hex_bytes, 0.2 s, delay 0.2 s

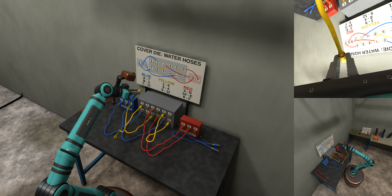R -62 735 1132, 80 35 49, -53 1 85, 17. Base. Camera 1220, 0 57 82, 100 0 0

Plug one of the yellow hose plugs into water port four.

86398B8026957FA76FFFE800800800
